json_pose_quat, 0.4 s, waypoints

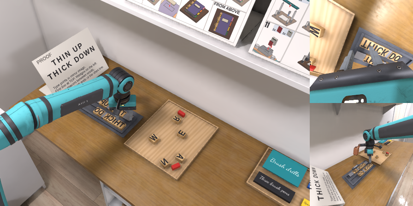R 682 -156 76, 0 1 -100, -56 83 1, 46. Base. Camera 13 -717 1137, 57 34 -75, 52 -85 1
{"arm": {"position": [0.682, -0.156, 0.076], "rotation": [0.000, -0.294, 0.956, 0.003], "gripper": 0.046}, "base": [0.000, 0.000, 0.000]}

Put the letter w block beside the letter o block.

{"arm": {"position": [0.682, -0.230, 0.074], "rotation": [-0.001, -0.048, 0.999, 0.002]}}
